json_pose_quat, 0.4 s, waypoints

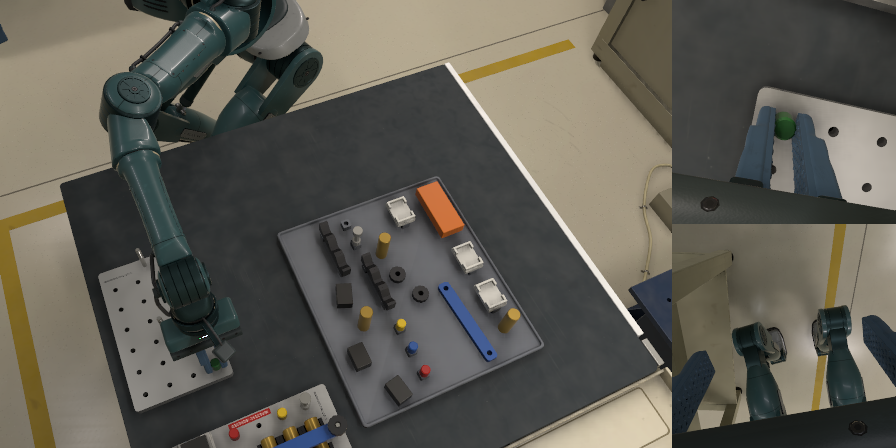R 416 -29 228, 0 0 -100, 0 -100 0, 110. L 434 693 32, 7 25 -97, 96 -27 0, 14. Base. Camera 516 1039 1034, -35 -37 -86, -77 63 4
{"right": {"position": [0.416, -0.029, 0.228], "rotation": [0.000, -1.000, 0.000, 0.000], "gripper": 0.110}, "left": {"position": [0.434, 0.693, 0.032], "rotation": [0.081, -0.789, -0.601, -0.104], "gripper": 0.014}, "base": [0.000, 0.000, 0.000]}

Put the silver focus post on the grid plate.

{"left": {"position": [0.434, 0.692, 0.032], "gripper": 0.028}}
